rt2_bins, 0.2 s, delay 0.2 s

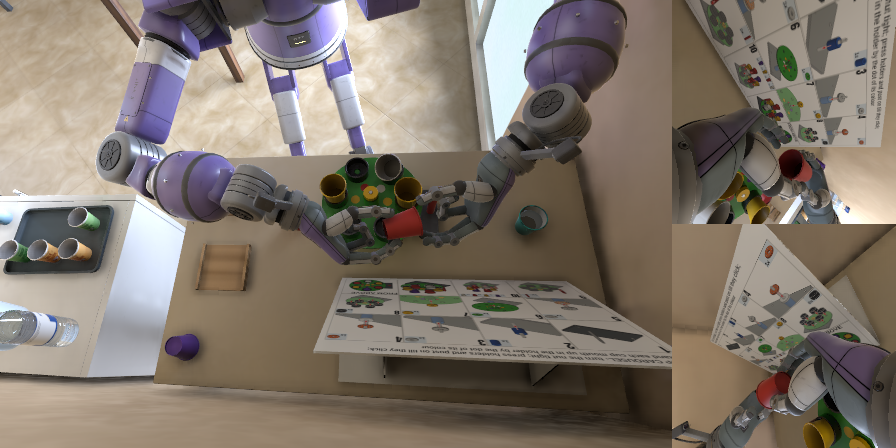R 589 71 190, 0 100 0, 76 0 -65, 31, tips 15 22 124, 23 69 126, 6 68 125, -10 40 64. L 589 132 191, 2 -100 -1, -50 -2 86, 59, tips 15 -10 124, 24 -84 125, 6 -84 125, -10 -40 66. Camera 782 15 721, -39 -4 -92, 20 97 -13

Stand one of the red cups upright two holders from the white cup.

0 128 128 128 128 128 128 181 128 128 128 128 128 128 128 128 128 128 128 128 128 125 128 128 128 129 137 128 126 128 128 131 128 128 131 128 128 128 128
